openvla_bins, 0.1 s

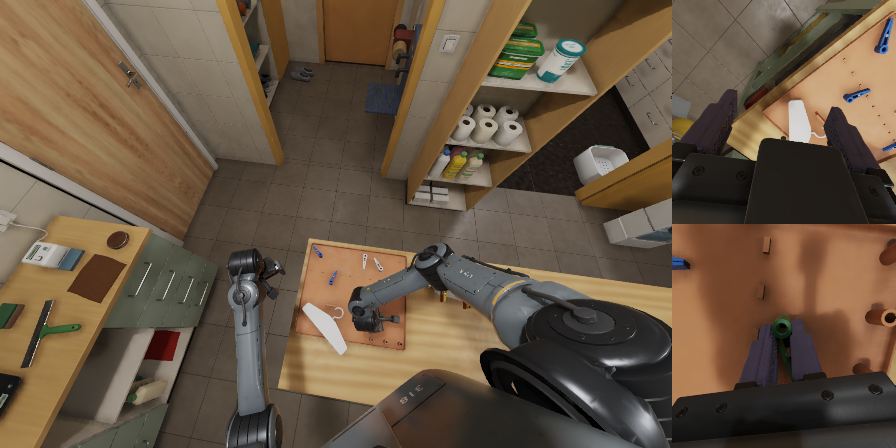R 179 392 938, 38 32 87, 18 90 -41, 18. L -232 187 767, 0 41 91, 86 -46 21, 94. Base. Camera 1042, 0 -41 -91

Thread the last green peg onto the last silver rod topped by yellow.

128 125 124 128 128 128 24 128 128 128 128 128 128 255 128 128 128
